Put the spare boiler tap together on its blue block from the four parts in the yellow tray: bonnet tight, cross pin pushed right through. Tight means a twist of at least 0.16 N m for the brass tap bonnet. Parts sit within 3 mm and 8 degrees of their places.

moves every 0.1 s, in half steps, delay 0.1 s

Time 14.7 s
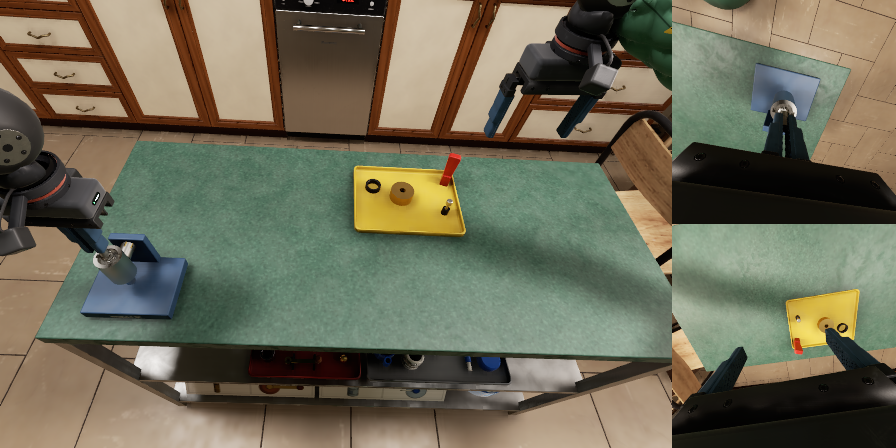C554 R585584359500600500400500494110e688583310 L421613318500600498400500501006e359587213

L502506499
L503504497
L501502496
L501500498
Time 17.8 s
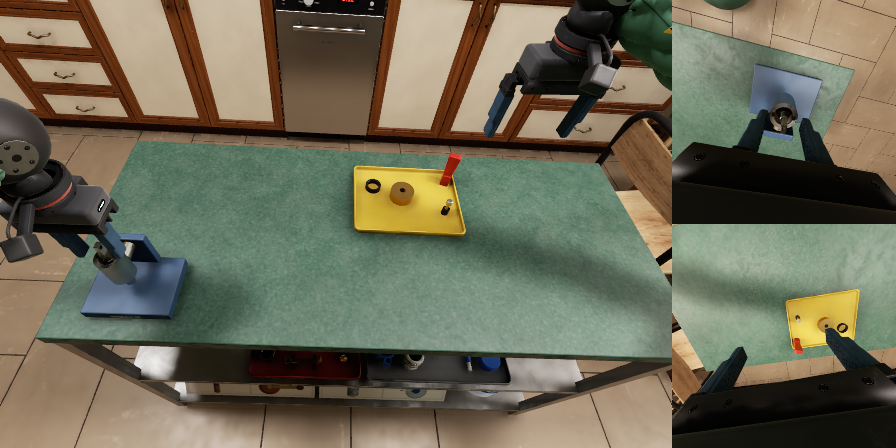C554 R585584359500600500400500494110e688583310 L421616318500600498400500501046e359587212

L501496498500500500500
hold
hold
hold
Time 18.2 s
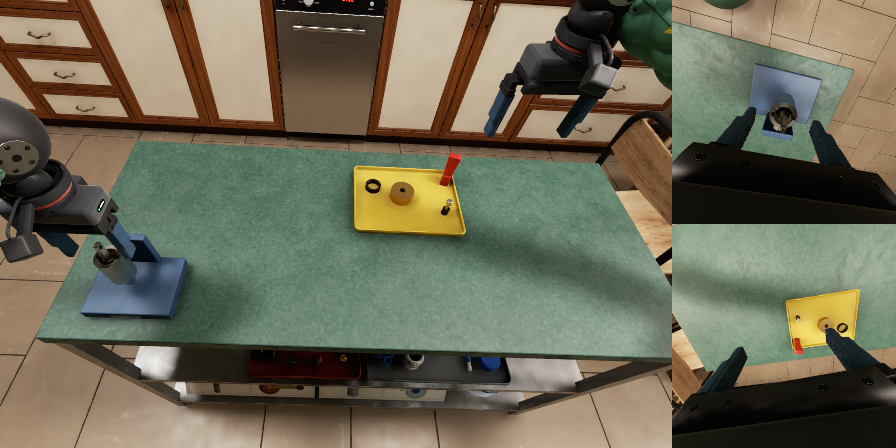C554 R585584359500600500400500494110e688583310 L421616318500600498400500501075e359587212

hold
L502488499
L502476499
L502456499e504488518
L506440500e505480522
L517440505500496500500e507482535
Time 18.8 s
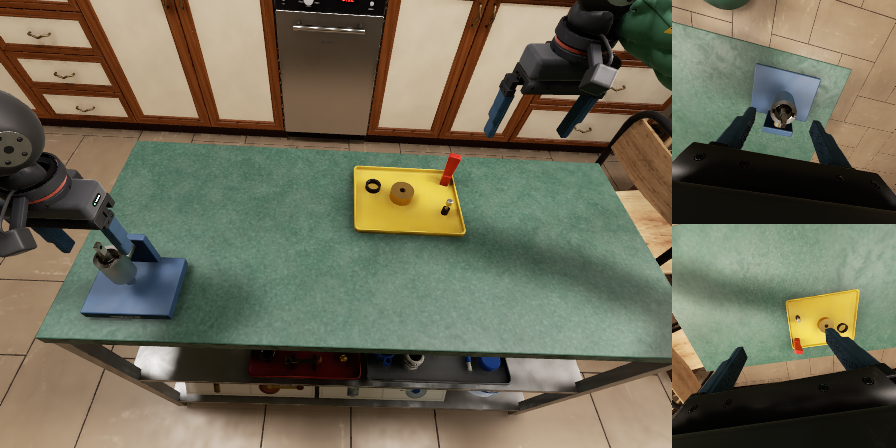C554 R585584359500600499400500494110e688583310 L421610318500600498400500501075e359585214

L532452512500490500500
L552474524500480500500
L568496532500474500500
L580510535500470500500
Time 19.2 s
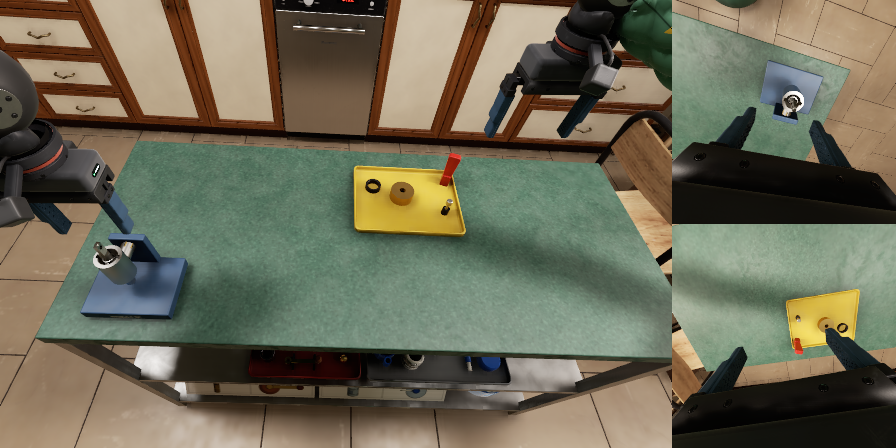C554 R585584359500600499400500494110e688583310 L429602322501600498400501491075e361582224

L584514536500470500500
L584514536500470500500
L582514536500472500500
L584514536502470501500e534490583
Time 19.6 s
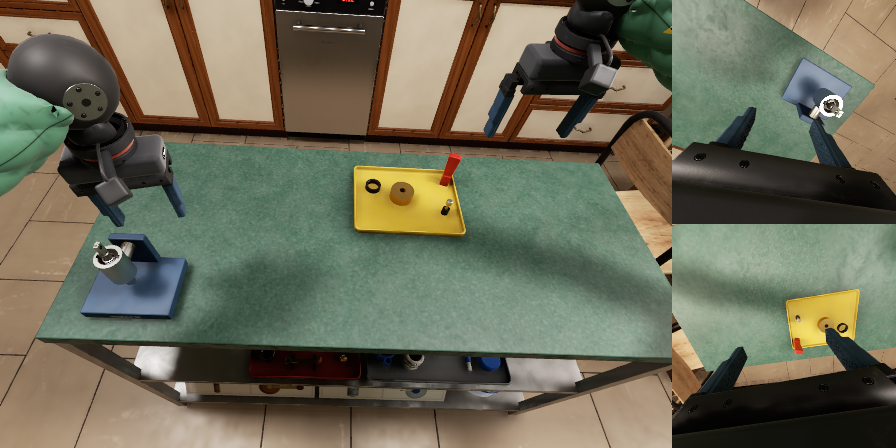C554 R585584359500600499400500494110e688583311 L445606330501600498405500470075e366581239

L584514536502470501500e536488582
L582512536502472501500e540492583
L584512536501472498500e541496581
L582512536501470498500
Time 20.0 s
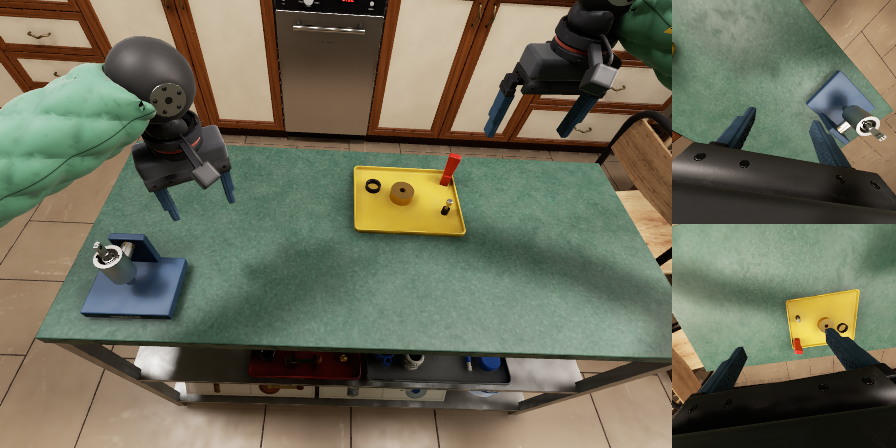C554 R585584359500600500400500494110e688583311 L462609337501600499413500451075e374579254

L582512536500470500500
L584514536500470500500
L581514538502472501500
L579514537502472501500e555496574
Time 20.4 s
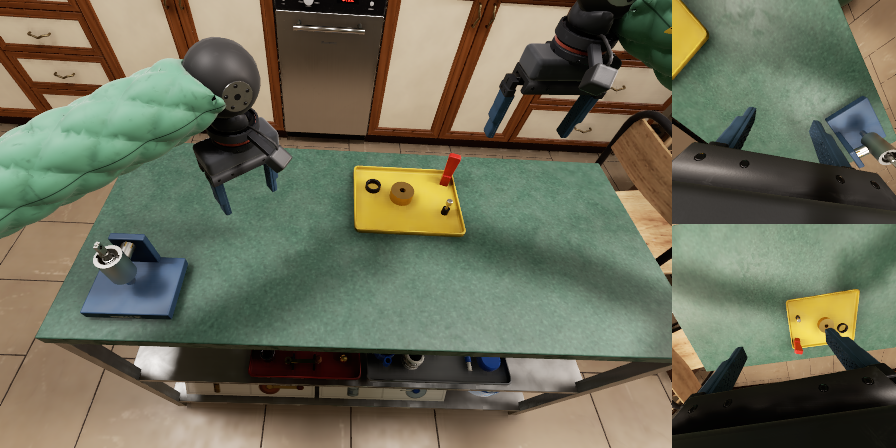C554 R585584359500600499400500494110e688583311 L479613345501600498425500434075e383578269

L582514536502470501500e557496573
L581512538501470498500e560500571
L581512538501470498500e566504573
L581512538502470501500e565502569
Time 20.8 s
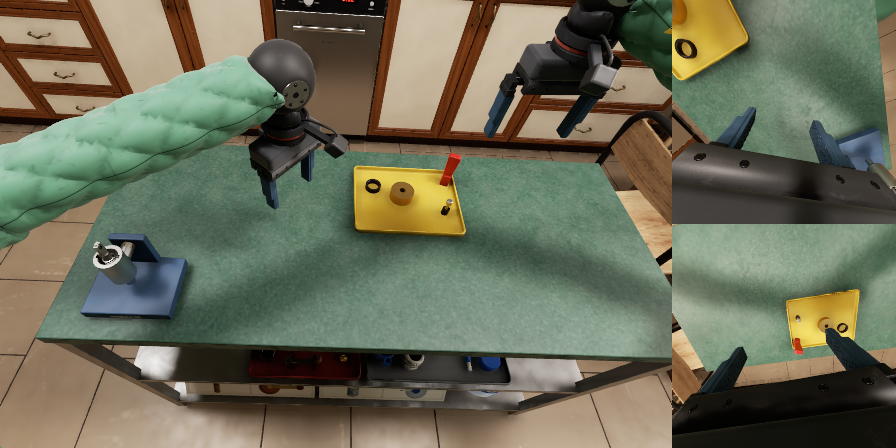C554 R585584359500600499400500494110e688582311 L495616354502600499441500419075e394577283

L580514535502472501500e569504568
L580514535500472500500e568504563
L580514535501470498500
L582514536502470499500
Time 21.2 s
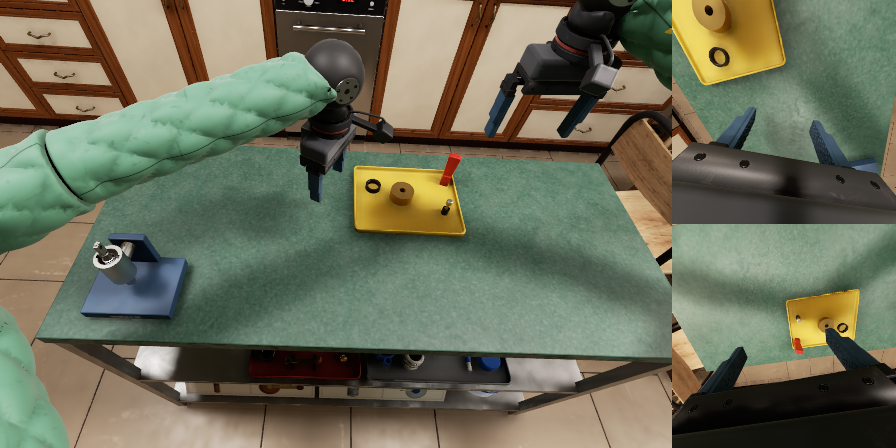C554 R585584359500600499400500494110e688582311 L514620363502600499462500408075e408576295

L579514537502470501500
L577514537500472500500
L582514536500470500500e578506551
L580514535502470501500e579502547
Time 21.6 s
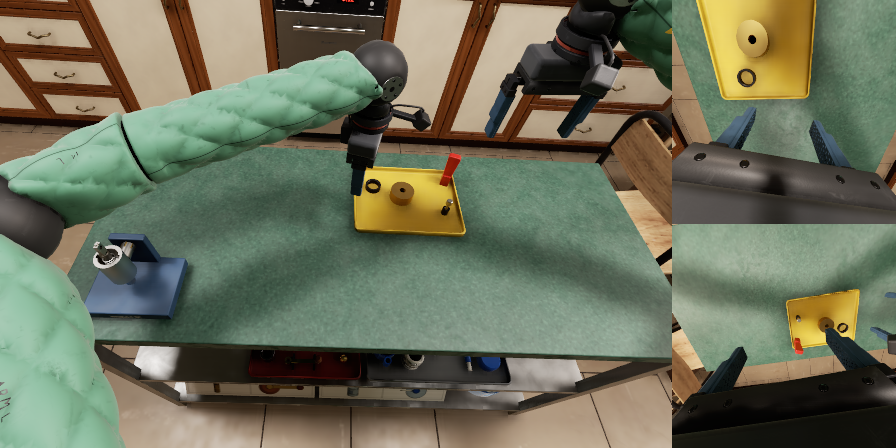C554 R585584359500600499400500494110e688582310 L528623370502600499479500402075e422577306

L578516535502472501500
L572528531502474499500
L561540526501476498500
L546550520501478498500
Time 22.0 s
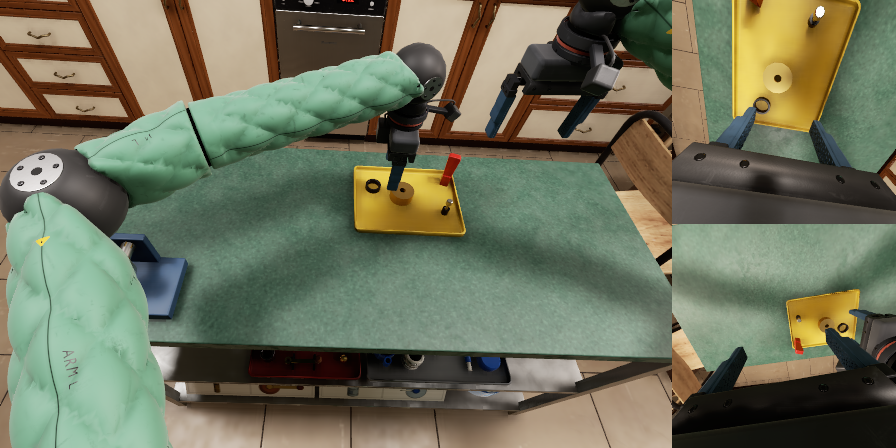C554 R585584359500600499400500494110e688582311 L544628377501600500499500400075e436579313

L535552515502482501500
L523540508502490501500
L514524504502494501500e522514510
hold
